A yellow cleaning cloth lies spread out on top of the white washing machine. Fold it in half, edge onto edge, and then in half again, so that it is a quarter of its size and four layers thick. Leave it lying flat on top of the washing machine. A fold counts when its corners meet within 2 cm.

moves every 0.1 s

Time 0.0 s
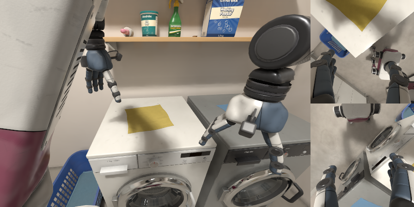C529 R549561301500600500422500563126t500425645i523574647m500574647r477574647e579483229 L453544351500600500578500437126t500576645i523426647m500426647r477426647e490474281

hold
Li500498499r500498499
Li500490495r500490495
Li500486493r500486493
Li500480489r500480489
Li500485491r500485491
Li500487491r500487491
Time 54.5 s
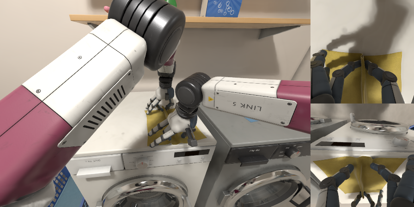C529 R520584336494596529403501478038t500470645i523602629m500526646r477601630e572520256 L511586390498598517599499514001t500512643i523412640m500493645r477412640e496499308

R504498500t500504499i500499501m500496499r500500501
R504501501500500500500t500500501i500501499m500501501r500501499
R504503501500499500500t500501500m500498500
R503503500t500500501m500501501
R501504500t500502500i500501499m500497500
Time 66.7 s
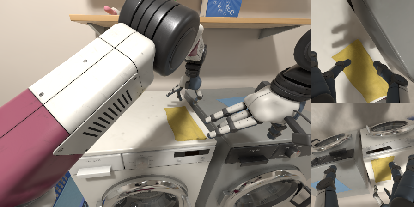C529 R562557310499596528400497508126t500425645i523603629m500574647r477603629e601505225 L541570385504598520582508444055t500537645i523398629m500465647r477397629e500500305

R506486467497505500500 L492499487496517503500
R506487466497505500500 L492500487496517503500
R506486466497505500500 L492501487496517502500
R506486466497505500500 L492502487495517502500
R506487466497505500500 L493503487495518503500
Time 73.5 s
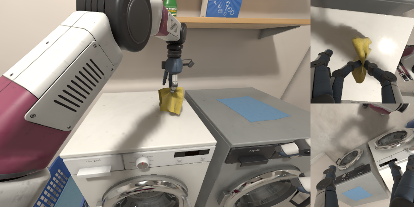C529 R570541267505598516405500532126t500424645i523603629m500574647r477603629e611499193 L518554385500600501512501401001t500511643i523422645m500492645r477412641e482492313

hold
hold
hold
hold
hold
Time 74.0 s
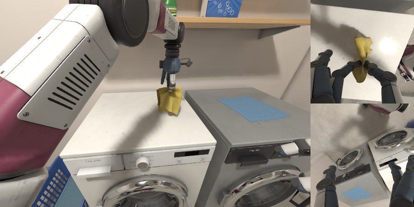C529 R570541267505598517405500532126t500424645i523603629m500574647r477603629e611499193 L517554385500600502512502401001t500511643i523422645m500492645r477412641e482491313

L501500500
L501499500
hold
hold
hold
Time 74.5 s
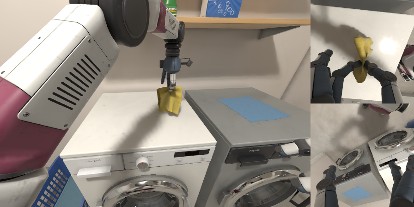C529 R570541267505598517405500532126t500424645i523603629m500574647r477603629e611499193 L517553385499600502512502401001t500511643i523422645m500492645r477412641e482491313

hold
hold
hold
hold
Le491499504
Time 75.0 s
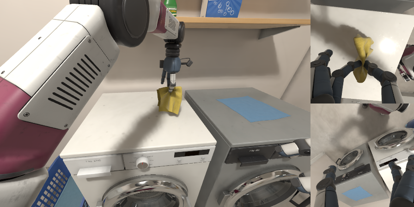C529 R570541267505598517405500532126t500424645i523603629m500574647r477603629e611499193 L517553385499600502512502401001t500511643i523422645m500492645r477412641e482491313

Le482499509
Le478500511
Le479503513
Le481505514
L500501500e480506513
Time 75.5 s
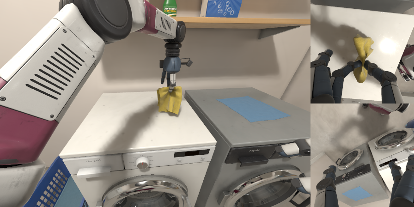C529 R570541267505598516405500532126t500424645i523603629m500574647r477603629e611499193 L517553385499600502512502401001t500511643i523422645m500492645r477412641e472492318

Le481507513
Le483510514
Le485511513
Le486513514
Le488514514
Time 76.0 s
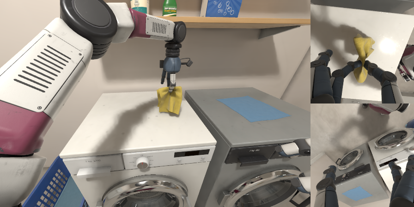C529 R570541267505598517405500532126t500424645i523603629m500574647r477603629e611499193 L517553385499600502512502401001t500511643i523422645m500492645r477412641e463497325

Le487516514
Re500500500 Le489517513
Le492519513
L501500500e493519511
Le495518510
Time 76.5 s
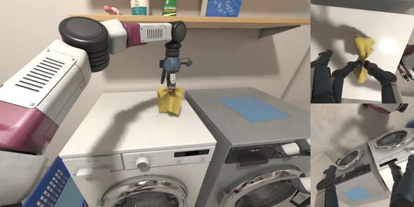C529 R570541267505598516405500532126t500424645i523603629m500574647r477603629e611499193 L517553384499600502512502401001t500511643i523422645m500492645r477412641e457506332

Le496518509
Le498522510
L501504497501500500500
L501509486505500500500e482509506
L503516476509501501500e474505504
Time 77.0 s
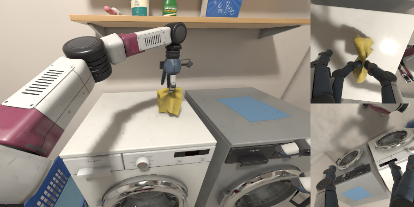C529 R570541267505598517405500532126t500424645i523603629m500574647r477603629e611499193 L517555382499600505513505401001t500511643i523422645m500492645r477412641e453514336

L504524471510501501500
L504529469510500501500
L503531467510500501500
L504531466511500501500m500509496
L504531466511500501500e496503501
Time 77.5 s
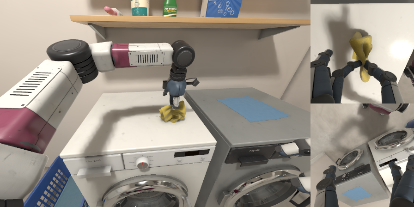C529 R570541267505598516405500532126t500424645i523603629m500574647r477603629e611499193 L519570366497597526512526404001t500511643i523422645m500492645r477412641e443515337

L504529468510500501500e502505502
L503526471509500501500
L503521474508500501500
L503516478507500501500
L502511484505500501500
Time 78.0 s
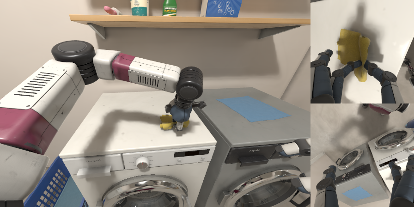C529 R570541267505598516405500532126t500424645i523603629m500574647r477603629e611499193 L521582352496591542511542410001t500511643i523422645m500492645r477412641e446516337

L500506492
L500502498
hold
hold
Lt500495499i500499500m500508497r500499499
Lt500499500i500490495m500502499r500496497
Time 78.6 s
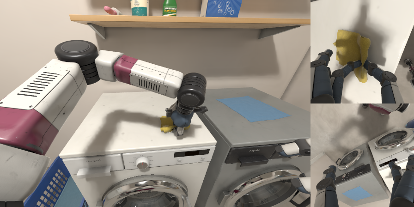C529 R570541267505598516405500532126t500424645i523603629m500574647r477603629e611499193 L521584350495590544511544411001t500510643i523421644m500492645r477412641e447516337

Lt500505501i500485491m500495501r500488491
Lt500507501i500479486m500492501
Lt500507501m500492501r500490492
Li500489492m500495501
L501499497497500500500t500505501m500496501r500495496
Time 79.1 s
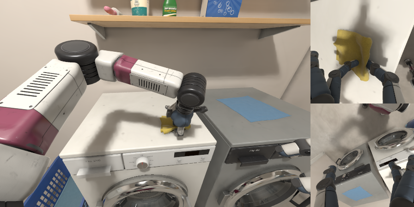C529 R570541267505598516405500532126t500424645i523603629m500574647r477603629e611499193 L521584350495590543511543411016t500517645i523399630m500484646r477401632e447516337

L501498490489500499500t500503500
L502499484483500498500m500498500
L502501484481500498500t500501500
L502503487481500498500e493512504
L501505491480500497500e493516505
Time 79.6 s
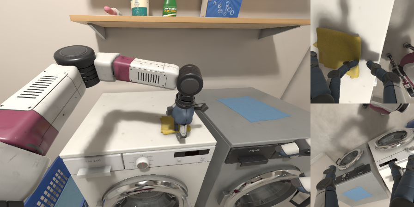C529 R570541267505598517405500532126t500424645i523603629m500574647r477603629e611499193 L522584342498599514512514402020t500520645i523397629m500482647r477397629e445519338

L500506494484500498500
L500505497492500499500
L501499498
L500492499
L500486501500496500500t500508500m500492500
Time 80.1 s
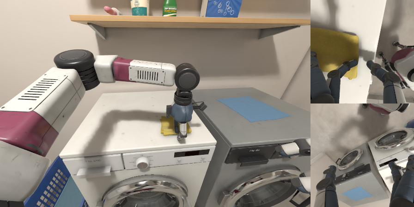C529 R570541267505598517405500532126t500424645i523603629m500574647r477603629e611499193 L522583340500600503513503401021t500520645i523397629m500481647r477397629e443521339

L500483505499489500500t500516500m500484500
L500482509499484499500t500524500m500477500
L500485513500483499500t500521500m500480500
L499489516499482500500e500498499
L499491519499482500500e501500500
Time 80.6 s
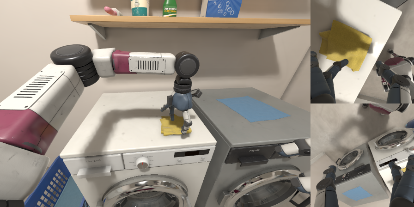C529 R570541267505598517405500532126t500424645i523603629m500574647r477603629e611499193 L522576347500600501541501409069t500544645i523397629m500457647r477397629e443518338

L500493521500482499500e501500500
L500495521500482499500
L500496521500482499500
L499497521499482500500
L499498521499482500500
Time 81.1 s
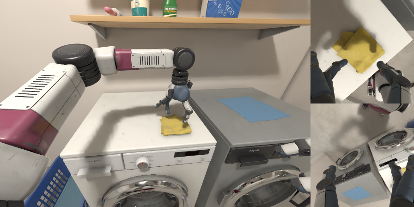C529 R570541267505598517405500532126t500424645i523603629m500574647r477603629e611499193 L522573358501600500569499427072t500546645i523397629m500456647r477397629e444518338

L500499521500482499500
L500499521500482499500
L499499521500482500500e506503501
L499500521500482500500
L500501521500482499500
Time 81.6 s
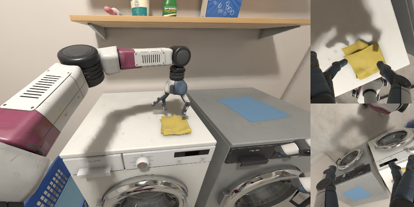C529 R570541267505598516405500532126t500424645i523603629m500574647r477603629e611499193 L522573369502600499589498454072t500546645i523397629m500456647r477397629e447518338

L500501520500483499500
L500501516500483499500
L500501511500485500500
L499500505500492500500
hold
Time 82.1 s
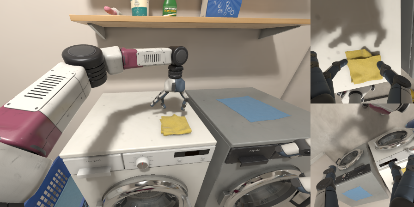C529 R570541267505598516405500532126t500424645i523603629m500574647r477603629e611499193 L521573375503600499597497476072t500546645i523397629m500456647r477397629e450518338

L500500500
hold
L500503499500498500500t500504500m500496500
L498507495500494501500
L497511493500490501500t500507500m500493500e494505502
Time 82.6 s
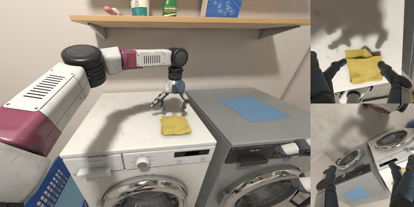C529 R570541267505598516405500532126t500424645i523603629m500574647r477603629e611499193 L521575374502600500598498482078t500549645i523397629m500453647r477397629e449518338

L498513492500489501500t500506500
L498514492500489501500t500507500m500494500
R500500500 L498513492500489501500t500506500m500494500
L498510493500491501500
L499506497500495501500
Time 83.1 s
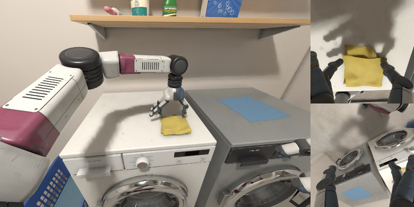C529 R570541267505598517405500532126t500424645i523603629m500574647r477603629e611499193 L520582370501600500600499500094t500556645i523397629m500445647r477397629e447520339

hold
hold
hold
L500506500
L500512500
L499513500
